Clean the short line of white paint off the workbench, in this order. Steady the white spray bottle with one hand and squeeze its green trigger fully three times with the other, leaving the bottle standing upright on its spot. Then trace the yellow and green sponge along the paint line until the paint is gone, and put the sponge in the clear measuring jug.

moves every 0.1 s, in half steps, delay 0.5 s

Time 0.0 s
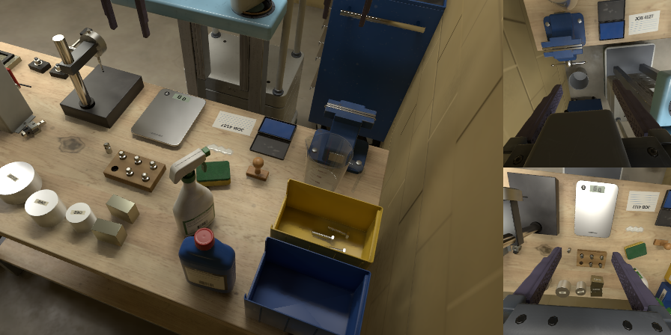C553 R428638457500600500593500465080e421549526 L560633465500600500406500535080e509546513

hold
R502502498500502498500 L496500498
R504504492500506494500 L492502492500502500500
R510510482502514488500 L480502480498504502500
R516514470504522480500 L468504468498506502500
R522520462504528474500 L454506454496508502500
R524522456504532470500 L442510442496508502500
R526522456504534468500 L436510434496510504500
R526522454504534468500 L432510432496510504500
R526522452506534468500 L432510430494512504500
R526522452506534468500 L430510430494512504500
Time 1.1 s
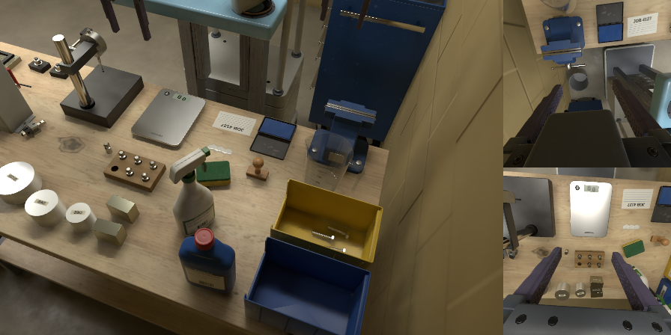C553 R430639454507600501590494457080e420550521 L557633462499600499407500537080e509546512

R526522452504534468500 L428510430494512504500
R526520452504534468500 L428510430494512504500
R524520452504534468500 L428510430494512504500
R524520450504536468500 L430510430494512504500
R524520450504536468500 L430510430494510506500
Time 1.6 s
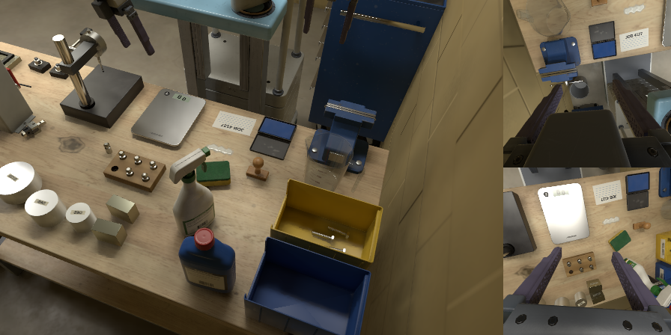C553 R435644445529596501574478437080e417554511 L544635449497600497410499544080e509546509

R524520450504536468500 L430510430494512506500
R524520450504534468500 L430510430494512504500
R524520450504534468500 L430510430494512504500
R522520448504534468500 L430510432494510504500
R524518448506536466500 L430510432496510504500
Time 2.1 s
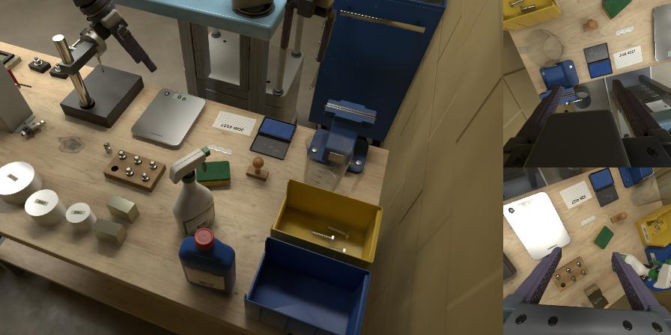C553 R440648435549587494551466421080e414559503 L530637434495600494414499551080e510547502

R524520448506536466500 L430510430494512504500
R522520448504536468500 L428510428494512504500
R520520448504534468500 L428510428494512504500
R520518448504534468500 L430510430494512504500
R518518448504534468500 L430512430494512504500
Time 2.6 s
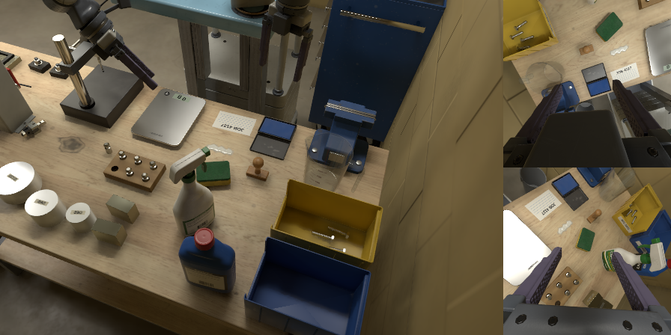C553 R445652425564575483522461411080e412565496 L516639420492599491418499558080e509549492

R518518448504536468500 L430512430494512504500
R518518448506536468500 L430510430494512504500
R518518448506536468500 L428510430494512504500
R518518448506534468500 L428510430494512506500
R518518448504534468500 L430510432496510506500
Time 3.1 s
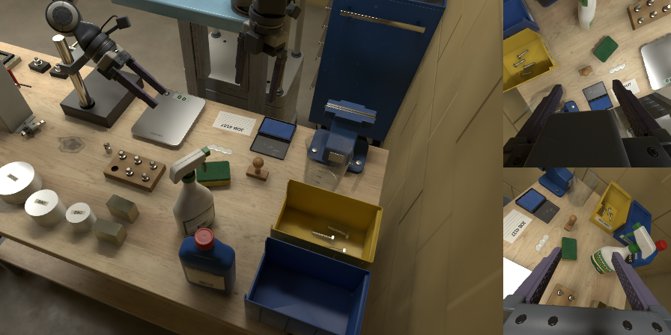C553 R450656415574560469491463407080e410571489 L502641406488599488424499564080e506553481

R518518448504534468500 L432510432496510504500
R516520448504536468500 L430510432494512504500
R514520448504536468500 L434510434494510504500
R514520448504536468500 L440510440494510504500
R514518448504534470500 L452508452
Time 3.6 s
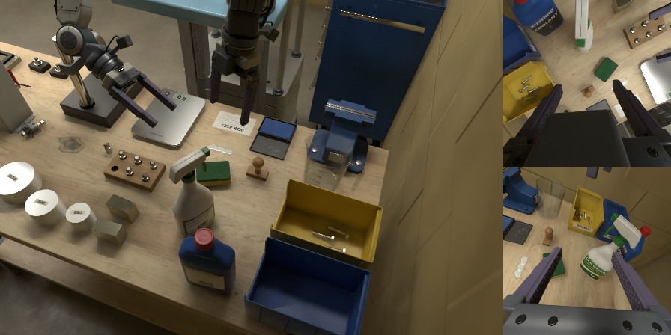C553 R454660404576545453462472412080e411578483 L487643391485598486429499571080e501560469

R514518450504534470500 L464504466496506502500
R512518458504530474500 L478502480
R508514466504524478500
R504508478502516486500
L498500498
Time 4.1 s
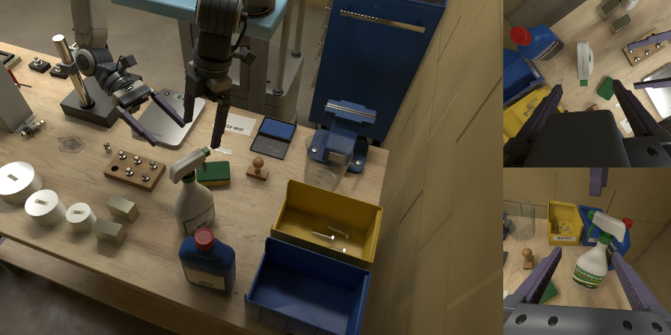C553 R457664394571530436437487424080e415587478 L474646378481597484434500576080e496569459

hold
hold
hold
R512504492500502500500 L498510498500502500500
R522506482500504500500 L496522494
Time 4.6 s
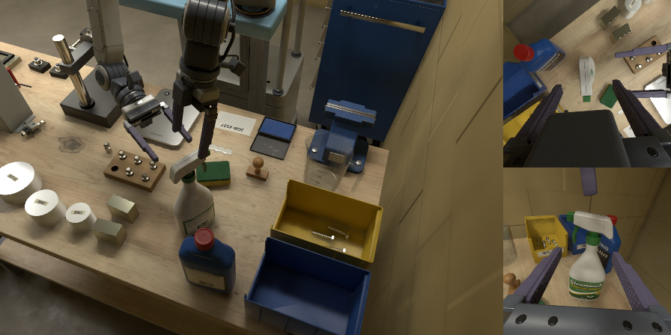C553 R459667386563521425424499436080e419592475 L471646375480597483436500577080e495572457

R536510468500506500500 L492544490500504500500
R540512458500506500500 L488560486500506500468
R542512452 L486568488500506500500
R538514448 L488564488
R536512448500502500500 L490550492
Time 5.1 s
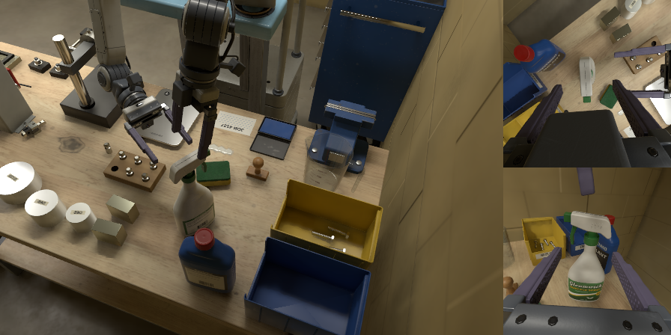C553 R460667385562521424423500437080e420593474 L471647375480597483436500577080e495572456

R532512452 L492534494500502500500
R528510458 L496520496
R522508468
hold
R506502490 L500502500
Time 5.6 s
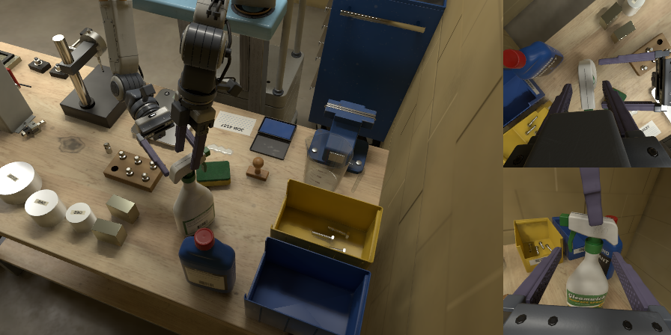C553 R468670376560521423421500439080e426600472 L468659372480597484439500579048e493578452

hold
L500500500500500500470
hold
hold
hold
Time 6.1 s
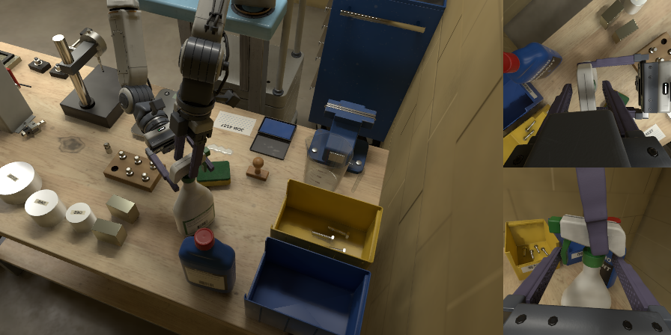C553 R472671369559521422421500439080e428606470 L468662371480597484439500580048e493579451

hold
L500500502500500500493
L500500502500500500504
hold
hold
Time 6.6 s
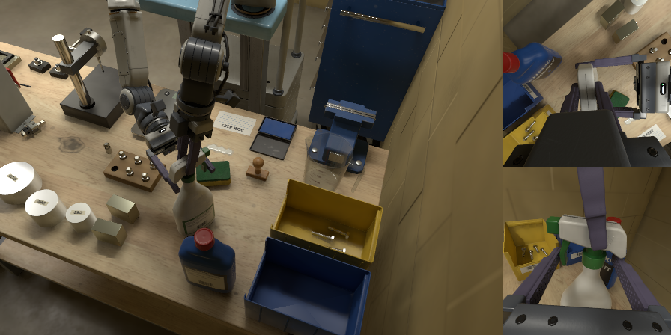C553 R473671369559521422421500439080e428606470 L468662371480597484439500579024e493579451

hold
hold
R500498502500500500460
R500498502500500500460
R498498500500500500466
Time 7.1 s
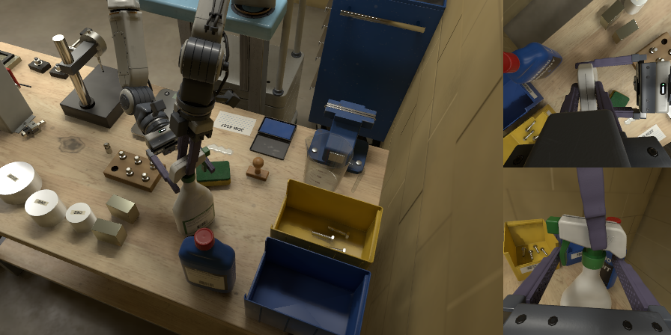C553 R473671369559521422421500439080e428606470 L468662371480597484439500579024e493579451

hold
R498496498
hold
hold
R498496498500500498528
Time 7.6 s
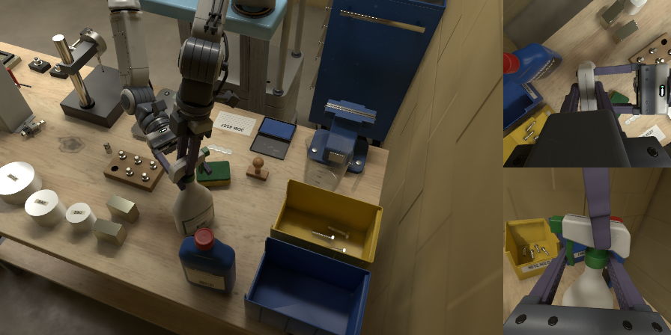C553 R473672370559521422421500439052e428606470 L467662372479597484439500579024e493579451

hold
R496500498500502500500
hold
hold
hold
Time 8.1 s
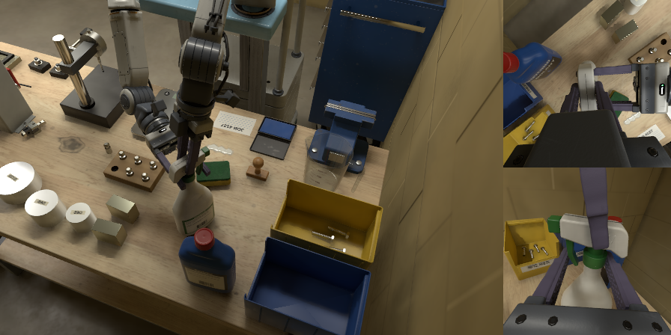C553 R473672370560521423421500439059e428606470 L467662371479597484439500579024e493579451

hold
R500500502500500500460
R500500500500500500460
R498498498500500500472
hold
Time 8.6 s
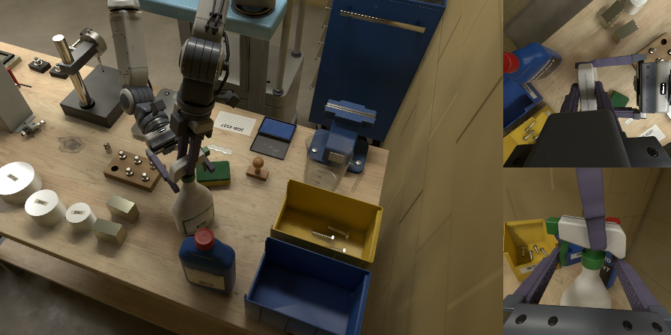C553 R472671369559521422420500440080e428606470 L467662371479597484439500579024e493579451

hold
hold
hold
hold
R498498500500500498528
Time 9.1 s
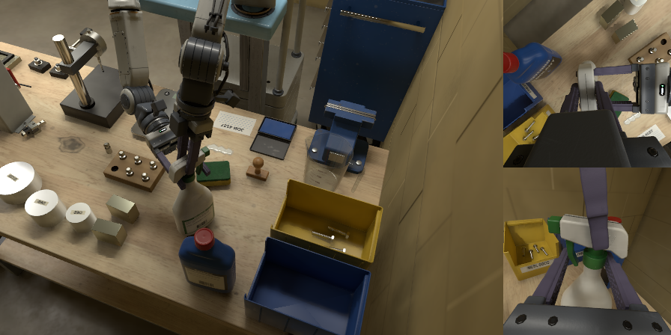C553 R473672370559521422421500439053e428606470 L467662371479597484439500579024e493579451

hold
hold
hold
R500500500
hold
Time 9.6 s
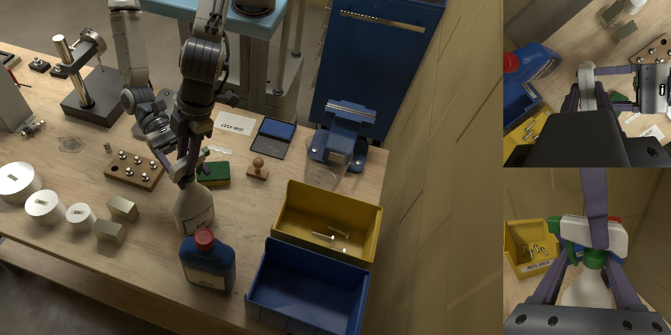C553 R473672369559521422421500439053e428606470 L468662371479597484439500579024e493579451

R500500500500500500460
R500500500500500500460
R496496496500502500478
hold
hold
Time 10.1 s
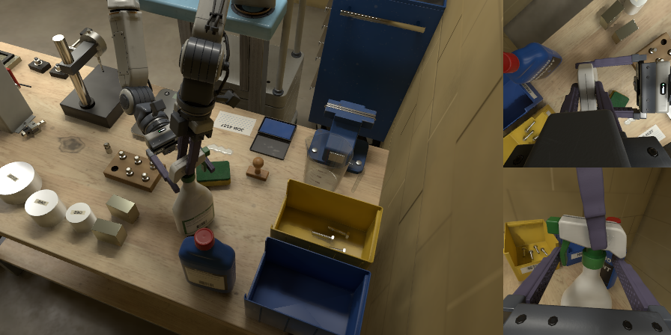C553 R472671369559521422421500439080e428606470 L468662371479597484439500579024e493579451

hold
hold
hold
R498496498500500500528
hold
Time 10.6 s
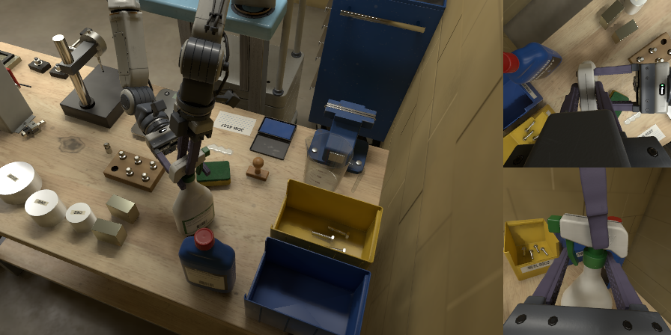C553 R473672370559521422421500439053e428606470 L468662371479597484439500579024e493579451

hold
hold
R498500504 L502500500500500500540
R494498510 L500500500500500500540
R482494524 L500498500500500500538
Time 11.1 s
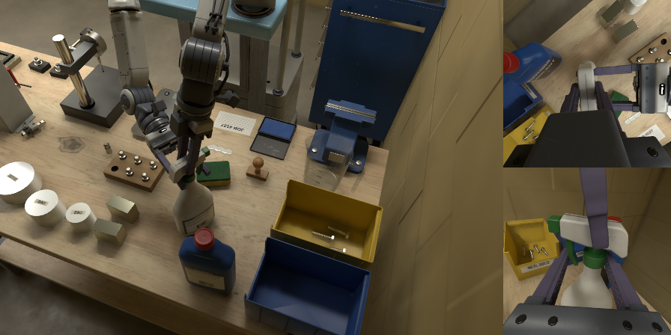C553 R473671370560521423421500439069e428606470 L467662371479597484439500579024e493579451

R468488540 L502494502
R454486554 L510496508500502498500
R442484562 L526502518502506496500
R434486564 L542522532502512494500
R426486564 L560548548504518492500
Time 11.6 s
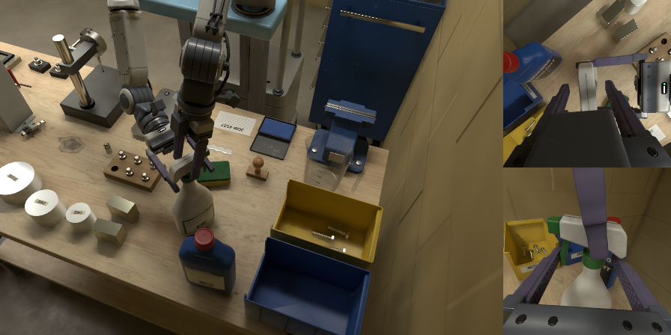C553 R472671370559521422421500439080e428604470 L468662371479597484439500579064e493579451

R424488562 L564572562504524490500
R424488560 L560586572504528488500
R434490550 L542592580506532486500
R450492538 L526598586506536484500
R468496524 L508602590506538482500
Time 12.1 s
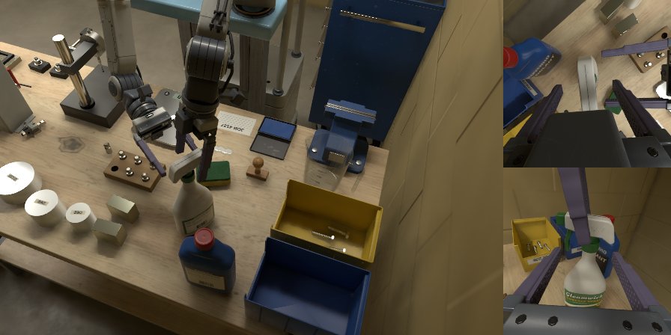C553 R462669381559521422420500439080e421594474 L472663375481597486443501582080e495577452

L490604592506540482500
L478602590506540482500
L474602586508538484500
L476588572506532486500
L482568554506526488500
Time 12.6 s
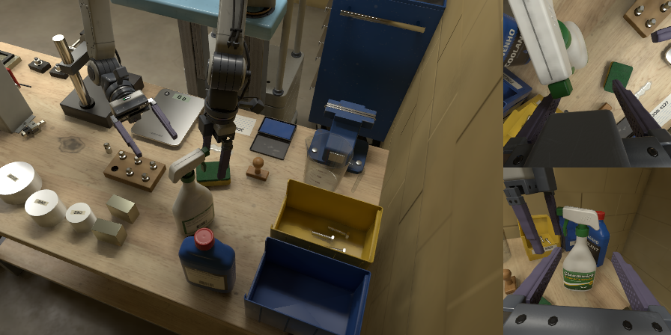C553 R448667391559521422421500439080e413589477 L481681390487599493461502592080e496575453

L488542534
L494522518502508496500
L498510508
hold
hold
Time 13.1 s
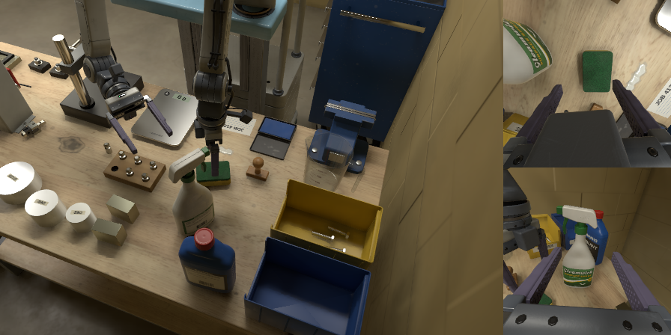C553 R447666392559521422421500439080e412588477 L477702407498600499488500599080e489580451

hold
L502512500
L502526498
L504546498
L506558496500498500500
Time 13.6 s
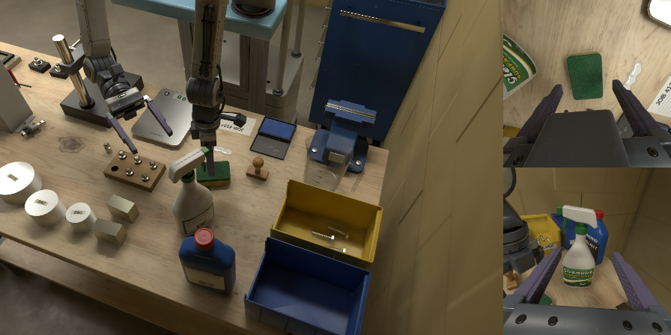C553 R447666392559521422421500439080e412589477 L476705409500600500491500600080e487582450

L506562498
L504556498
L502542500
L500530500
L500518500
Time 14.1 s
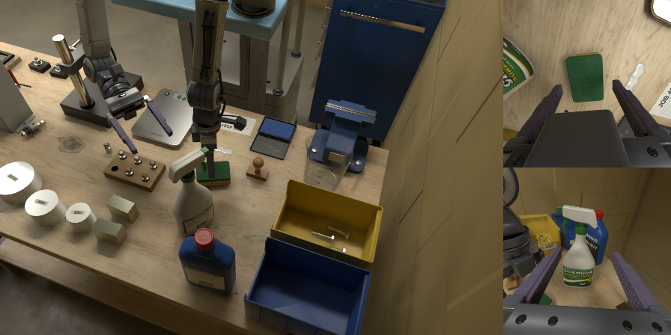C553 R447666392559521422421500439080e412589477 L477710409500600500491500600080e487586448

hold
hold
L500502500500500500462
hold
L500500500
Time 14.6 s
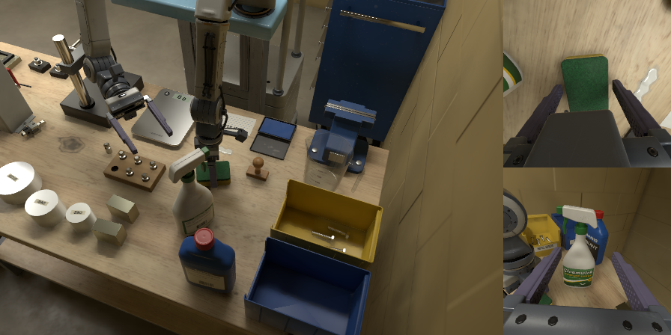C553 R447666392559521422421500439080e412589477 L477719409500600501490499600080e486592444

hold
hold
hold
L502494506
L504486510
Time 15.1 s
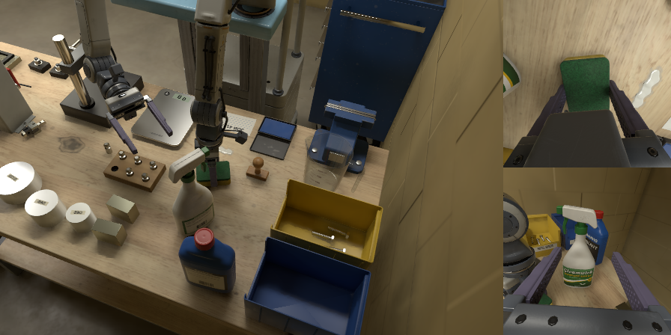C553 R447666392559521422421500439080e412589477 L477720409500600500490500600044e486593444

L510476522498504500500
L516470534498508500500
L524474546500518500500
L528484556500526500500
L532494564500534500500
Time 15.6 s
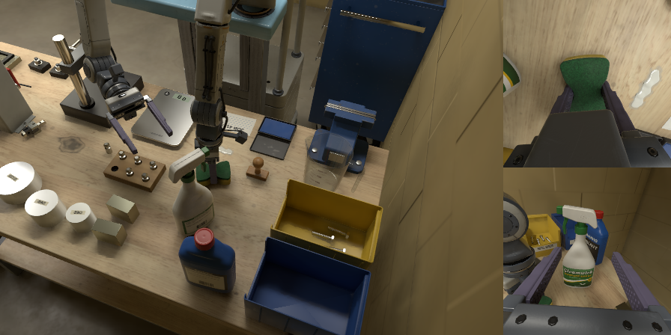C553 R447666392559521422421500439080e412589477 L477720409500600501490499600043e486592444

L534500568500540500500
L534502570502540500500
L532504566502538500500
L526502554500532500500
L518502538500524500500
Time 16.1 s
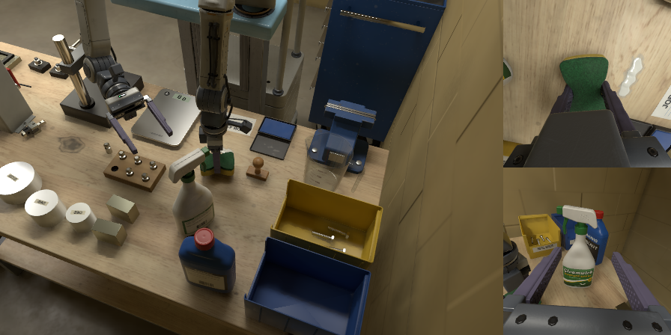C553 R447666392559521422421500439080e412589477 L481715417500600500501500600043e489585448

L510502522
L506500512
hold
hold
L500500500
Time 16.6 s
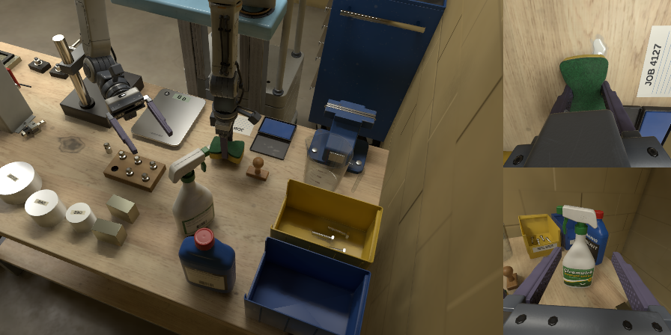C553 R447666392559521422421500439080e412589477 L488716431500600500527500596043e492581450

hold
L496508498
L492520498
L490530498
L492530500
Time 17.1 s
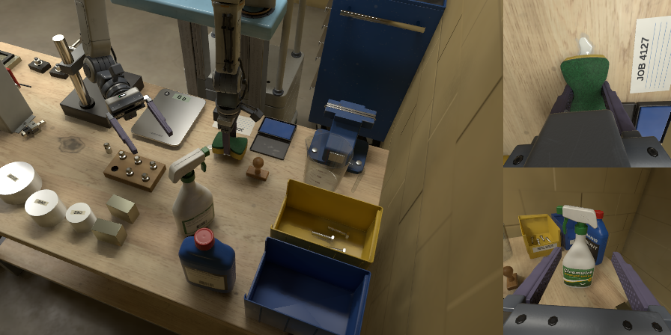C553 R447666392559521422421500439080e412589477 L489716432500600500530500595043e492581450

L490524502
L486514504
L478508508
L468506510
L460504514
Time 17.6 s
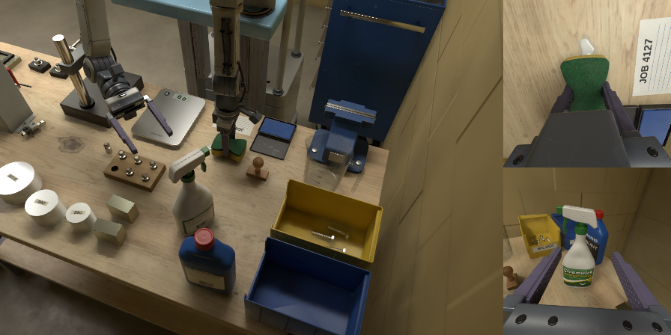C553 R447666392559521422421500439080e412589477 L487720432500600500530500595043e491584448

L456504516
L456504516
L460502516
L468494514
L478480510
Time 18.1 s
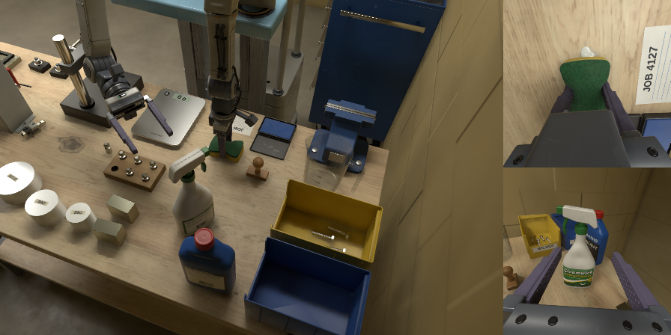C553 R447666392559521422421500439080e412589477 L483721433500600500530500595043e487586448

L472474510
L454478516
L448496518
L460518514
L480528506
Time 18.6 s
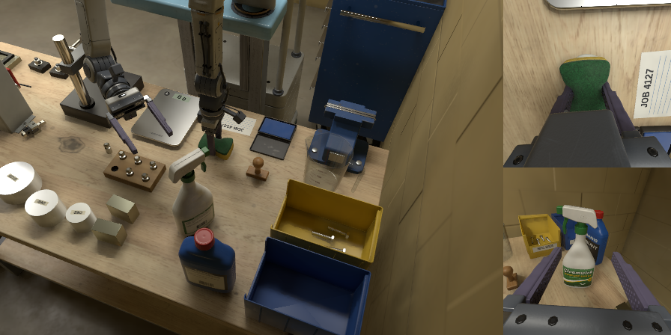C553 R447666392559521422421500439080e412589477 L476721435500600500530500595043e481585450

L500526500
L514516494
L528510490
L544508486
L560506482
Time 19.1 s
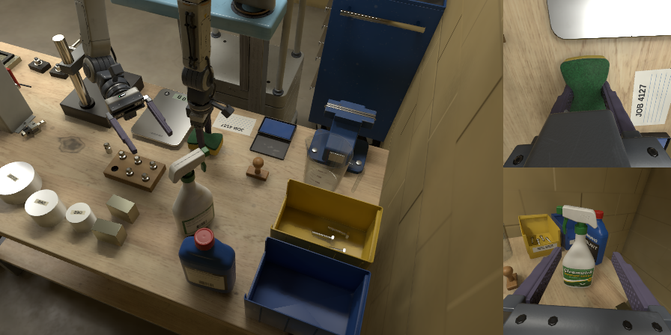C553 R447666392559521422421500439080e412588477 L468720438500600500530500595043e475585453

L572506478
L580504474
L582504474
L576504476
L560504482
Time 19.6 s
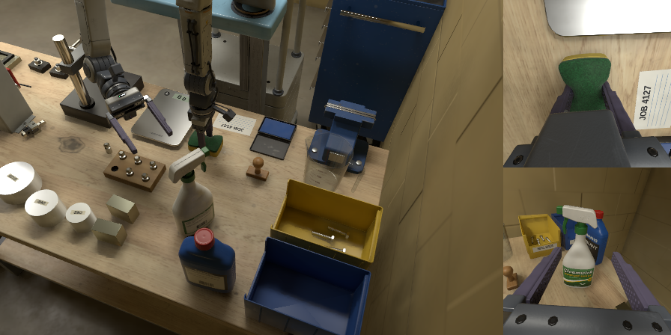C553 R447666392559521422421500439080e412589477 L472721436500600500530500595043e479586450

L538504488
hold
hold
L506504500
hold
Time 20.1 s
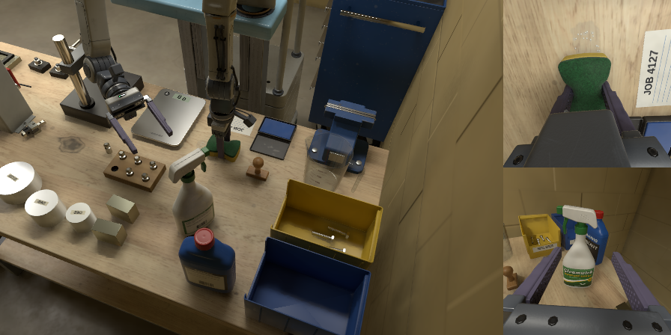C553 R447666392559521422421500439080e412589477 L488721431499600500530500595043e491586447

hold
hold
hold
hold
L474504506
